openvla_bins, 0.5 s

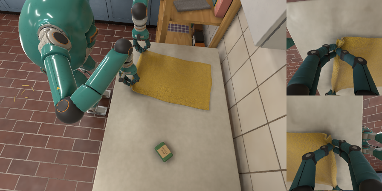R -69 -69 833, 3 49 87, -97 -21 15, 0, tips 0 -12 145, 12 2 146, -12 3 146. L -11 -267 941, 2 49 87, 97 20 -14, 0, tips 0 12 145, 12 -2 146, -12 -1 146. Camera 1598, 4 -47 -88

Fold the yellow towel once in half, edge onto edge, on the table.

105 86 63 125 135 124 0 128 128 128 128 128 128 128 128 128 106 86 64 124 136 125 0 128 128 128 128 128 128 128 128 128
